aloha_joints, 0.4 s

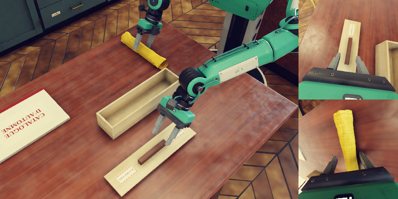R joints 103 52 -115 130 -123 75 7, 524 -233 33, 46 -10 -88, -87 18 -47, 72. L joints 98 14 -113 51 92 -47 30, 896 118 83, 56 -12 -82, -21 -98 0, 50. Torso joints 456. Camera 1382 396 922, -53 -36 -76, -57 82 1
[1.704, 0.244, -1.966, 0.885, 1.611, -0.815, 0.515, 0.46, 1.796, 0.904, -2.012, 2.271, -2.142, 1.309, 0.119, 0.65, 0.456]

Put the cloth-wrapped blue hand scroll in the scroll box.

[1.702, 0.241, -1.965, 0.879, 1.613, -0.816, 0.511, 0.46, 1.782, 0.901, -2.016, 2.259, -2.156, 1.300, 0.118, 0.60, 0.456]
